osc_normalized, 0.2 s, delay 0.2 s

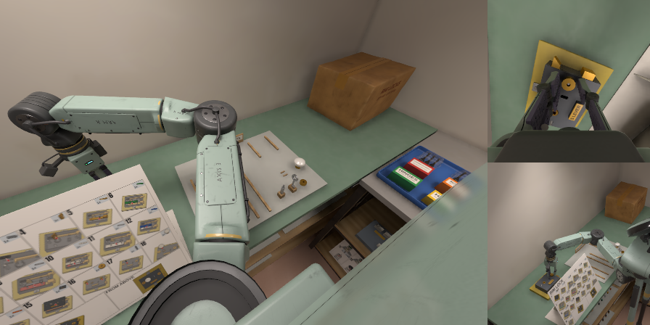R 718 166 82, 0 0 -100, -93 -36 0, 32. Base. Head -30 48. Camera 224 -39 533, 58 -34 -74, -50 -87 0

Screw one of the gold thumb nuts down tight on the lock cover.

[0.000, 0.000, 0.000, 0.000, 0.000, 0.000, 0.70, 0.000, 0.000, 0.000, 0.000, 0.000]
